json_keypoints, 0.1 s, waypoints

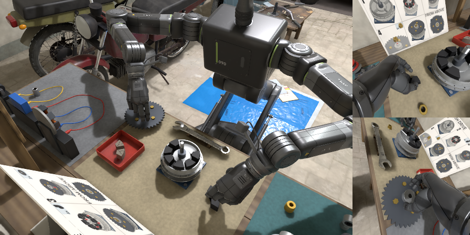R 480 -164 45, 0 0 -100, 71 70 0, 50, tips 15 14 124, 23 81 125, 6 77 125, -10 41 65, -22 39 59. L 607 213 52, -5 -44 -90, -99 13 0, 20, tips 15 -22 124, 15 -71 125, 6 -44 74, -10 -40 66, -21 -39 59. Base. Camera 976 347 713, -57 -42 -70, -59 81 0
{"right": {"points": [480.8, -163.2, 164.8, 455.5, -188.1, 44.9, 505.2, -139.1, 44.6], "thumb": [14.6, 14.1, 124.4], "index": [23.4, 80.8, 125.0], "middle": [6.5, 76.8, 124.8], "ring": [-9.6, 40.6, 64.6], "little": [-21.6, 39.0, 59.0]}, "left": {"points": [613.1, 265.1, 159.7, 586.9, 215.1, 51.9, 626.6, 210.1, 52.0], "thumb": [14.7, -22.4, 124.2], "index": [15.0, -71.3, 125.4], "middle": [6.3, -43.6, 73.8], "ring": [-9.6, -40.2, 66.0], "little": [-21.0, -38.7, 59.3]}, "base": [0.0, 0.0, 0.000]}

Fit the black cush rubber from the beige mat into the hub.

{"right": {"points": [480.1, -163.5, 163.8, 456.2, -187.1, 43.7, 504.7, -139.5, 43.9], "thumb": [15.1, 16.8, 124.4], "index": [23.5, 79.4, 125.2], "middle": [6.5, 76.9, 124.8], "ring": [-9.6, 40.8, 64.0], "little": [-21.5, 39.1, 59.1]}, "left": {"points": [611.5, 260.7, 142.9, 585.6, 210.6, 35.2, 624.5, 205.7, 35.3], "thumb": [15.7, -23.5, 124.2], "index": [14.9, -70.9, 125.4], "middle": [6.2, -43.1, 74.1], "ring": [-9.6, -40.1, 66.0], "little": [-20.8, -38.8, 59.2]}, "base": [0.1, 0.0, 0.000]}
